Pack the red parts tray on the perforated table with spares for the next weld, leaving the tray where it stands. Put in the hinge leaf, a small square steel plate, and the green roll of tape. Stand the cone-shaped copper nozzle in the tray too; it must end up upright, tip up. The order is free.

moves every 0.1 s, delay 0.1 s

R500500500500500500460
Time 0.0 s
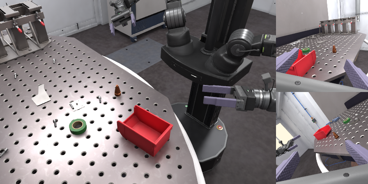C541 R482630523511507401409541493110e544595628 L558630398403507522523535591110e683615442

R498498494500502500460
R494495484500505501460
R489492473502508501460
R486490466504511502460
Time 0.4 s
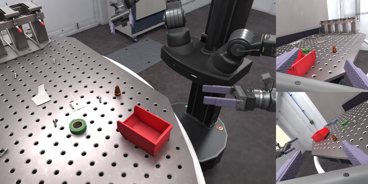C541 R480629518506507400408540497090e543595628 L558630398403507522523535591110e683615442

R485490463505513502460
R485490464506513502460e495492495
R485491465507514502460
R485492467507514501460
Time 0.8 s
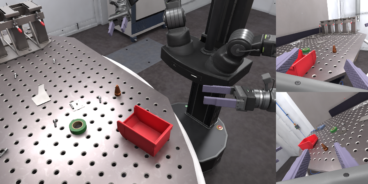C541 R473624502488516402409537517054e541591625 L558630398403507522523535591110e683615442

R485494467508514501466
R485494467509514501500
R485495467510514501500
R485496467510515500500
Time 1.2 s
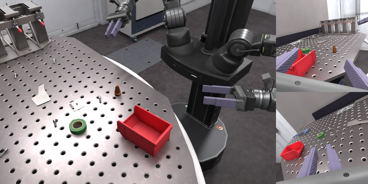C541 R467622487469528409414532540018e535583618 L558630398403507522523535591110e683615442

R486496468510514500500
R487496471510512500500
R490499476509510499500
R493501481507507499500
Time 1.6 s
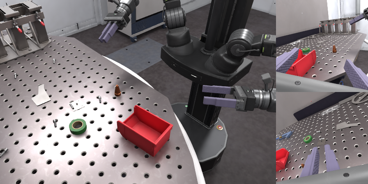C541 R461621473453542422423524560016e532567599 L558630397403507522523535591110e683615442

R494500486505505499500e506485468
R495500489504504499500e504490475
R495502489505504499500e497494480
R495501487505504498500
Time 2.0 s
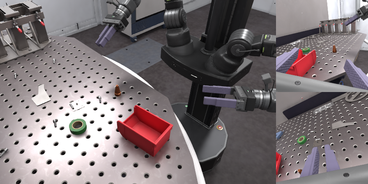C541 R458622467448549430429520567016e535558583 L558630397403507522523535591110e683615442

R494502484506504498500
R492504481508504497500
R490506477509505496500 L500499501
R490509475510504496500
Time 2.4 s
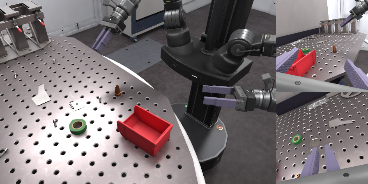C541 R455624459446558439434515573016e531557573 L558630397403507522523535591110e683615442

R490512472511503495500
R489515468512501494500
R489520466512498494500
R489523467511494495500
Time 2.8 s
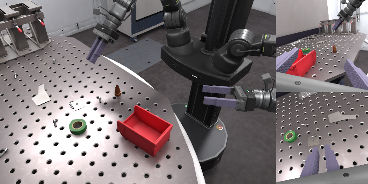C541 R451630445450573453437507577016e523559553 L558630397403507522523535591110e683615442

R489522470509491496500
R490520473507490496500
R492517477505490498500
R494513482503491499500
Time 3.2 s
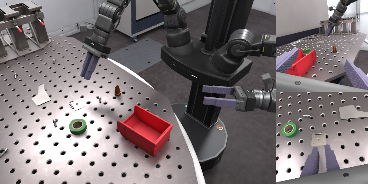C541 R447640431462582458427501569016e512569535 L558630397403507522523535591110e683615443

R496508489501494500500
hold
hold
hold
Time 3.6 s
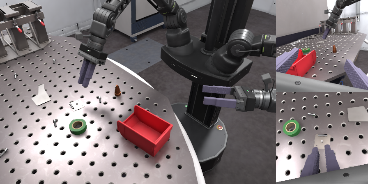C541 R445643426465583457423500563016e508575530 L558630397403507522523535591110e683615443

hold
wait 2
R500498502
hold
hold
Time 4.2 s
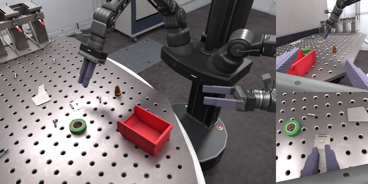C541 R445643427465583457423500563016e508574530 L558630397403507522523535591110e683615442

R499500501
R495504496
R491509490
R488513486
R487515485
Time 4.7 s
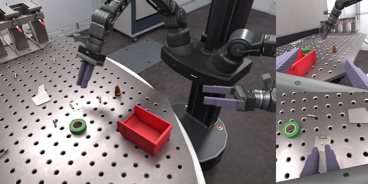C541 R443645424465583457423500563016e507577527 L558630397403507522523535591110e683615442

R488517487
R490516489
R493515493
R496515496
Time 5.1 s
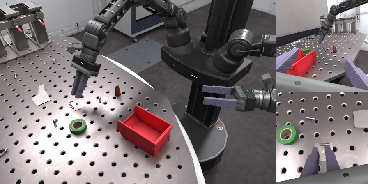C541 R438653418465583457423500563016e504586520 L558630397403507522523535591110e683615443

R498513498
R499511500
R499508501
R499506501
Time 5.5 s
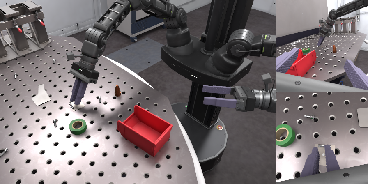C541 R437659416465583457423500563016e502589518 L558630397403507522523535591110e683615443

hold
hold
R501499502
hold
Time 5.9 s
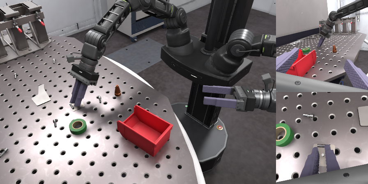C541 R436661416465583457423500563016e502590518 L558630397403507522523535591110e683615443

hold
R500499501500501500484
hold
hold
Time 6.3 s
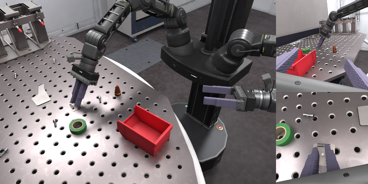C541 R436661416464583457423500564016e502590518 L558630397403507522523535591110e683615443

hold
hold
hold
hold
hold
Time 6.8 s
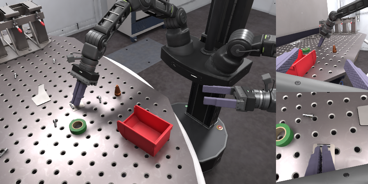C541 R436661416464583457423500564005e502590517 L558630397403507522523535591110e683615443

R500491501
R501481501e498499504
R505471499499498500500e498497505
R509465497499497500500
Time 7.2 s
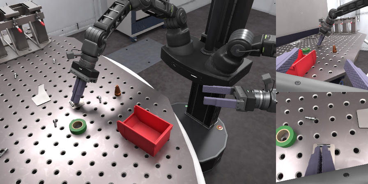C541 R437656415464583457423500564005e502589518 L558630397403507522523535591110e683615443

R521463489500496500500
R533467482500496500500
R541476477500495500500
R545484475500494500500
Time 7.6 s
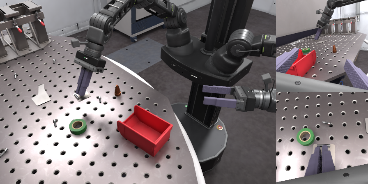C541 R448641409467583454419500559005e506586518 L558630397403507522523535591110e683615443

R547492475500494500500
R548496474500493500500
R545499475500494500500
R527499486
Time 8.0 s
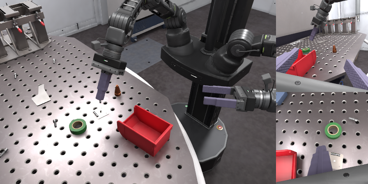C541 R469638397472583452414500551000e512585512 L558630397403507522523535591110e683615442

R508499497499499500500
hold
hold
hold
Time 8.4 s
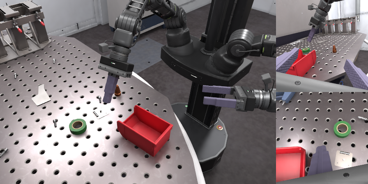C541 R473638395472583451413500549000e514585510 L558630397403507522523535591110e683615442

R495504507500502500516
R490509513500504500500
R485513518500506500500
R483516520500508500500
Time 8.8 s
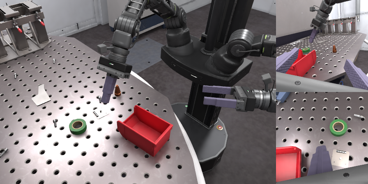C541 R470641398470583452415500553003e513584512 L558630397403507522523535591110e683615443

R486518517500508500500
R488519514500507500500
R491520510
R494520507500502500500
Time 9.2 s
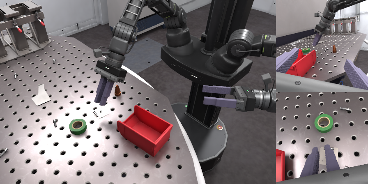C541 R464649404465583456421500562016e512582515 L558630397403507522523535591110e683615442

R497518504
R499515502
R499513502
R500510501
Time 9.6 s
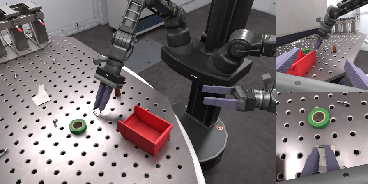C541 R463657405465583456422500563016e510584515 L558630397403507522523535591110e683615442

R500507501
R500505501
hold
hold
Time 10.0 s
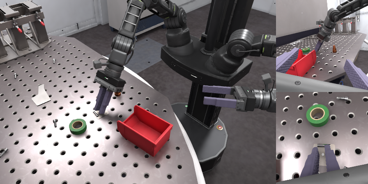C541 R462661405465583456422500563016e510585514 L558630397403507522523535591110e683615443

hold
R500499501500500500484
hold
hold
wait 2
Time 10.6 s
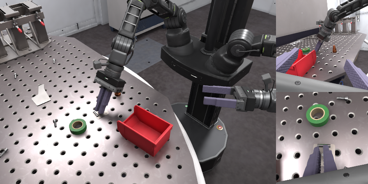C541 R462661405465583456422500563005e510585514 L558630397403507522523535591110e683615443

hold
hold
hold
R501491502
R501482501
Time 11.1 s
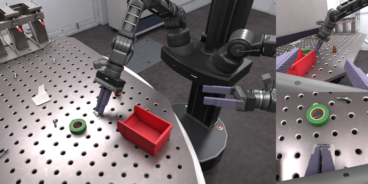C541 R462660405465583456422500563005e510585514 L558630397403507522523535591110e683615443

R504473499500498500500
R508467496500496500500
R518464489500495500500
R528467482500494500500
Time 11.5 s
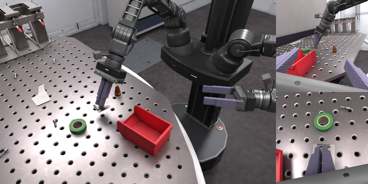C541 R465648403467583455420500559005e511583515 L558630397403507522523535591110e683615443

R537475476500493500500
R541483473500492500500
R542491473500492500500e519509478
R541495473500492500500
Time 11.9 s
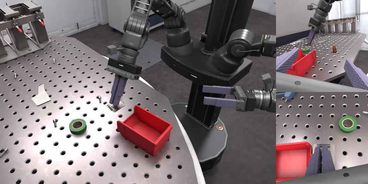C541 R482639392472583452413500550005e516585509 L558630397403507522523535591110e683615443

R537497476499494500500
R532498480499495500500
R525498484499496500500
R518499489
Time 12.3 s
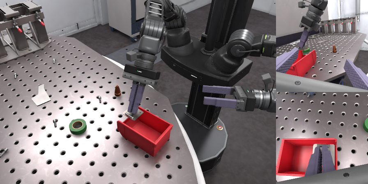C541 R498638382477583450409500542005e524590500 L558630397403507522523535591110e683615443

R510499495500499500500
R503499500
hold
hold
R498508499
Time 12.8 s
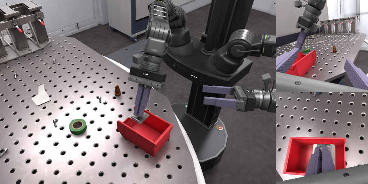C541 R501638379477583449409500541005e527593497 L558630397403507522523535591110e683615443

R496518497499500500500
R495525497
R496527498
R498527499
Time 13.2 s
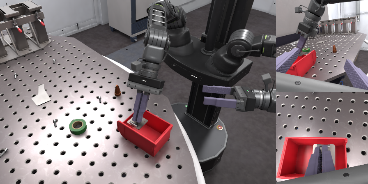C541 R500645377477583449409500541005e526595496 L558630397403507522523535591110e683615443

R499523500
R499518502
R499515502
R500511502
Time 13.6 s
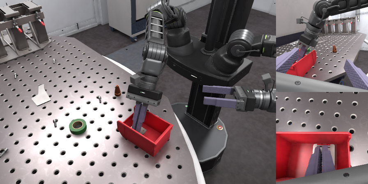C541 R499656377477583449409500541005e524597496 L558630397403507522523535591110e683615443

R501508502
hold
hold
hold
